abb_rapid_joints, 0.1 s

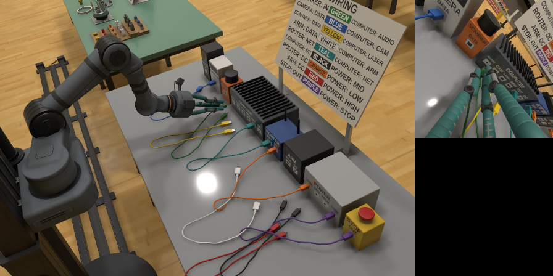R joints -79 72 58 116 26 -69 109, 680 193 53, 91 0 -42, 42 0 91, 16. Torso joints 704. Base. Camera 241 -908 963, 23 70 -67, 90 -42 -12
MoveAbsJ [-78.5,71.8,57.8,115.9,25.9,-69.3,108.6], vmax, fine, tool0;
g_MoveTo 15.6;
Set_torso [703.6];
Set_base [0.0,0.0,0.0];

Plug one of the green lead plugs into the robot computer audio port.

MoveAbsJ [-78.2,71.6,57.9,115.5,25.5,-69.1,108.5], vmax, fine, tool0;
g_MoveTo 6.5;
Set_base [0.0,-0.1,0.0];
